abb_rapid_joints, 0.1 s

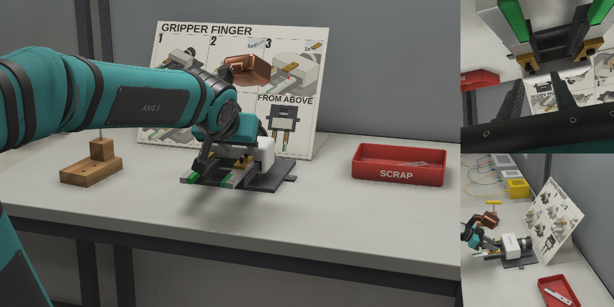R joints 13 -26 132 19 23 -24, 547 -87 105, 80 -6 -60, 7 100 0, 40. Base. Camera -666 -395 536, 91 25 -34, 26 -97 -2
MoveAbsJ [13.5,-26.4,131.9,19.4,23.1,-23.8], vmax, fine, tool0;
g_MoveTo 40.1;
Set_base [0.0,0.0,0.0];

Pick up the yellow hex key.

MoveAbsJ [4.6,-24.7,125.5,-0.9,33.4,1.2], vmax, fine, tool0;
Set_base [0.1,0.0,0.0];
